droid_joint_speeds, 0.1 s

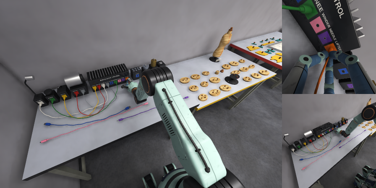R joints -1 58 89 -2 -55 58, 750 21 47, 98 5 -18, 14 -83 54, 2, tips 0 -10 148, 7 3 147, -8 5 149. Torso joints 255. Base. Camera 46 181 681, 62 -24 -75, -37 -93 0

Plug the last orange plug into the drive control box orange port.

[0.01, 0.01, -0.04, -0.01, 0.03, 0.01, 1.00, 0.000, 0.000, 0.000, 0.000, 0.000, 0.000, 0.009, -0.007, -0.014, 0.000, 0.000, 0.000, 0.00]
